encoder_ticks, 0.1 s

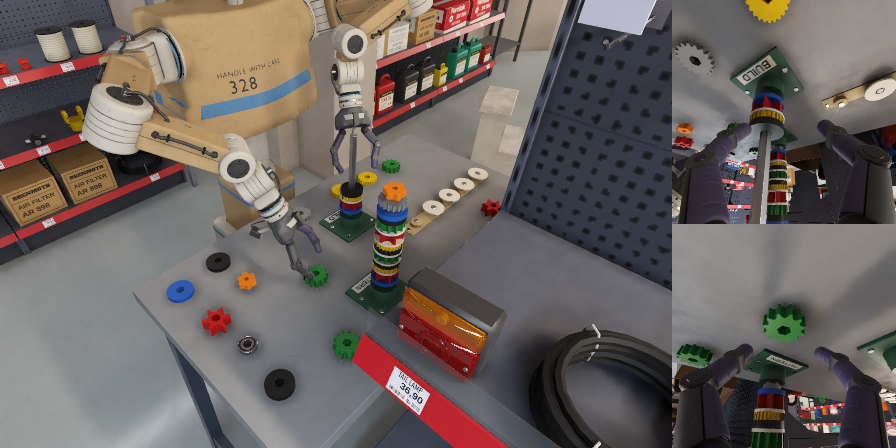R joints 97 35 -124 105 -34 -18 28, 470 -185 59, 41 29 -87, -58 82 0, 69, tips 0 -43 146, 0 42 147. L joints 111 13 -112 130 -61 -24 83, 365 75 150, 42 -26 -87, 51 86 -1, 74, tips 0 46 146, 0 -45 147. Torso joints 581. Base. Camera 987 -646 754, -53 55 -65, 71 70 1
3156,2450,639,3248,1665,1845,2365,69,0,-43,146,0,42,147,3312,2201,779,3524,1358,1774,2988,74,0,46,146,0,-45,147,581,0,0,2048

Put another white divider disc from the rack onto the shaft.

3156,2451,639,3249,1665,1845,2365,69,0,-43,146,0,43,147,3269,2315,758,3475,1427,1779,2774,75,0,46,146,0,-46,147,581,0,0,2048
